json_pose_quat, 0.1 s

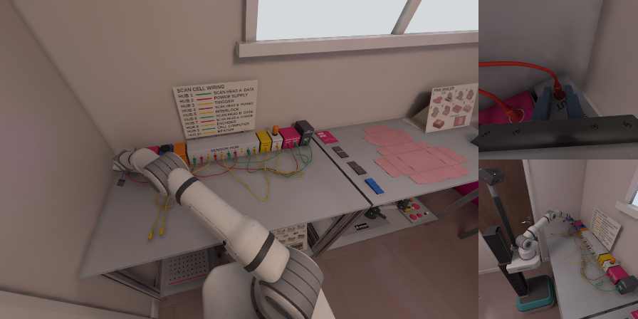R 724 564 51, 52 37 -77, -1 91 42, 20. Base. Camera 4 132 727, 70 -16 -70, -22 -97 0
{"arm": {"position": [0.724, 0.564, 0.051], "rotation": [0.263, 0.052, 0.940, 0.210], "gripper": 0.020}, "base": [0.000, 0.000, 0.000]}

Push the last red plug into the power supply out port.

{"arm": {"position": [0.723, 0.564, 0.052], "gripper": 0.028}}
